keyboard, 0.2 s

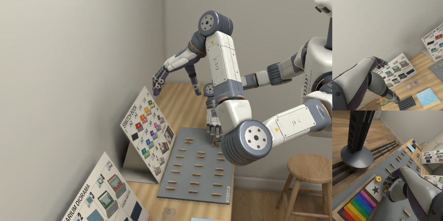R 226 966 1755, 0 100 0, 7 0 -100, 9, tips 15 36 124, 23 59 125, 7 60 125, -10 40 63, -21 39 57. L 26 466 1132, 0 100 0, 98 0 -19, 96, tips 15 12 123, 21 -106 124, 4 -106 125, -13 -107 122, -28 -104 102. Base. Camera 1015, -1 42 91, 100 2 0

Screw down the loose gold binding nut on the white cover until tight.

R> f1 e7 x9 thumb 0 -2 1 middle 0 1 1 ring 0 0 -1 little 0 0 -1
